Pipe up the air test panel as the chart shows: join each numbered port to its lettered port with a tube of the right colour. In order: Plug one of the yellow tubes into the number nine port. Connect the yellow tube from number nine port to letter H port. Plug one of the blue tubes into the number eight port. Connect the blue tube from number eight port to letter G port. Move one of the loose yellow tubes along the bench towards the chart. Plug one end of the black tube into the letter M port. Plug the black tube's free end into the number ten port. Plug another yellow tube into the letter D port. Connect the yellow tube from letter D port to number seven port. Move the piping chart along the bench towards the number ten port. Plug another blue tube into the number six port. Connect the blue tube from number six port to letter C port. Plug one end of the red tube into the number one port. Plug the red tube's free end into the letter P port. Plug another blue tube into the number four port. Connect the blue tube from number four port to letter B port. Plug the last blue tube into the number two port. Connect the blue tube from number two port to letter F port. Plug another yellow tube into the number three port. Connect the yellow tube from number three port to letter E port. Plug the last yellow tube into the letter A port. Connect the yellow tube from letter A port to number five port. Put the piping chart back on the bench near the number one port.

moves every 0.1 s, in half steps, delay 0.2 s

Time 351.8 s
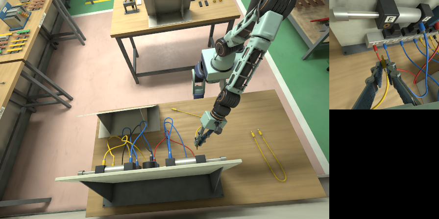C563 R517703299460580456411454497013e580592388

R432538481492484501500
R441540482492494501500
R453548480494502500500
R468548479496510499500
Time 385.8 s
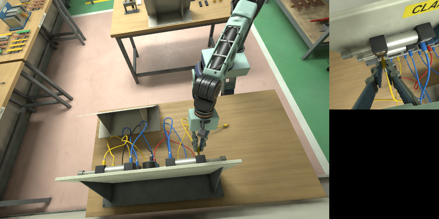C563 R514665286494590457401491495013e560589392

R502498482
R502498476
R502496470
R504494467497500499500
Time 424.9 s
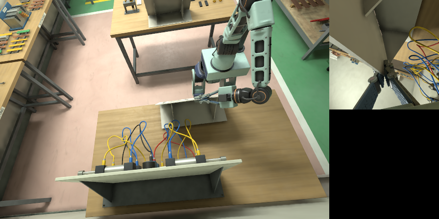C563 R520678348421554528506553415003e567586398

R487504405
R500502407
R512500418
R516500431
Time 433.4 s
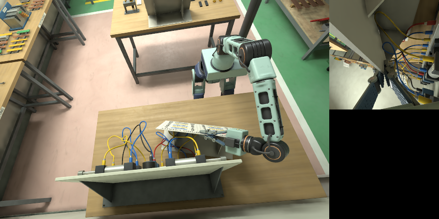C563 R523680304427555541488548413003e567616359

R509502471499488498500
R509502476497488499500
hold
hold
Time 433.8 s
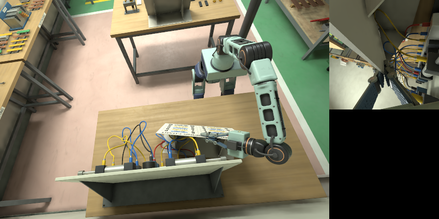C563 R524680301425555538492549413003e568618358

hold
hold
R502502493497496499526
hold
hold
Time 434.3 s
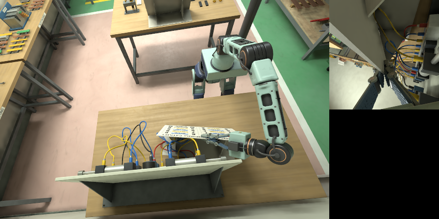C563 R525680299425555536493548413003e569618358

hold
R500500500
hold
R499502503
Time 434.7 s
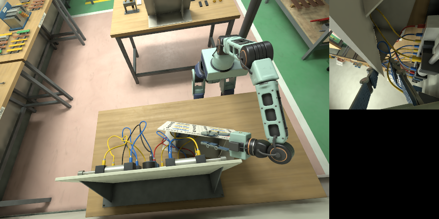C563 R525680299424555534495548412032e569618358

R499502509
R499500515
R498498513
R499500504
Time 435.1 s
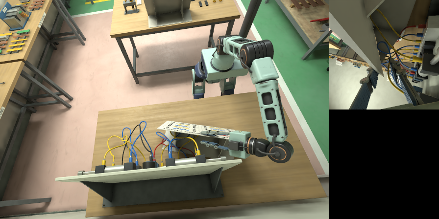C563 R525681300424555534495548412032e569617359

hold
hold
R500500513500510500500
R502500525502518499500
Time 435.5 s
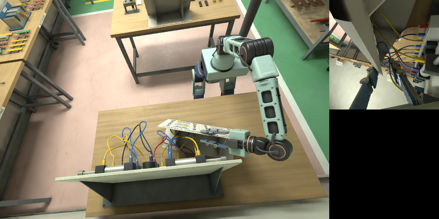C563 R525680301424555534495547412032e568615360

R500500519502514499500
R500500506500506500500
hold
hold
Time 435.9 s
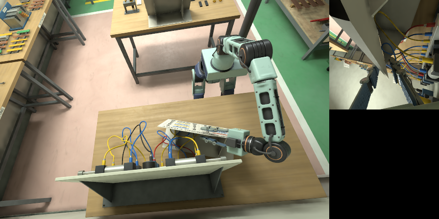C563 R525680304428555541487548413032e568616359

R518486490
R535472479
R552462472
R557456468
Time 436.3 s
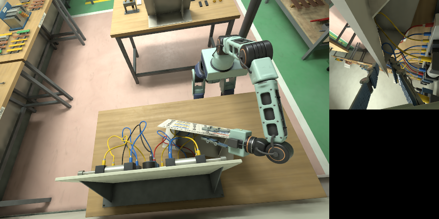C563 R527678303428556541487548413032e568617359

R546458474
R533464485e530524488
R524466490e544520491
R526466489e559524494
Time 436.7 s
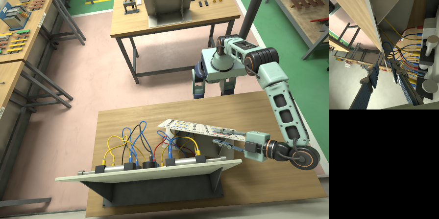C563 R538670297428556541487548413032e574623355

R524452509e555494513
R519434536e536448538
R508430565
R498442579
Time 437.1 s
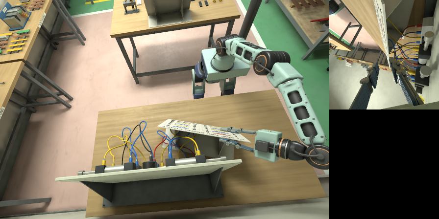C563 R543660298428556541487548413032e585625355

R495454584
R494462582
R496470573
R496476563
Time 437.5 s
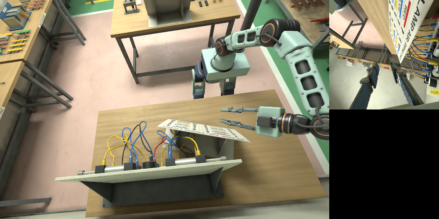C563 R543649315428556541488548413032e587605371

R495480554
R496484544
R498490526
R499496511
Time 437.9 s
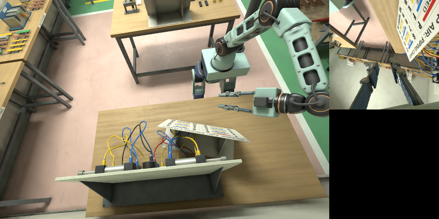C563 R542644328428556541488548413032e585594385

hold
hold
hold
hold
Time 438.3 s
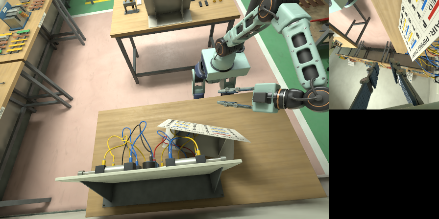C563 R542643331428556541487548413032e584592388

hold
hold
hold
hold
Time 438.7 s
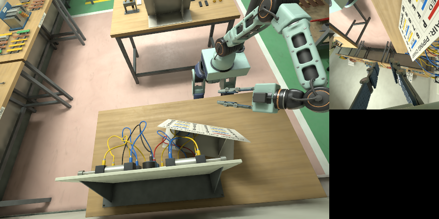C563 R542643331428556541487548413032e584592388

hold
hold
hold
hold
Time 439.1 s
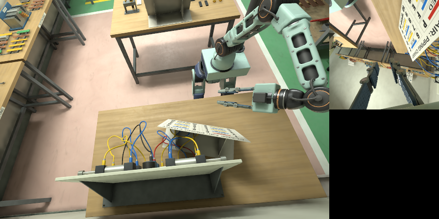C563 R542643331428556541487548413032e584592388

done
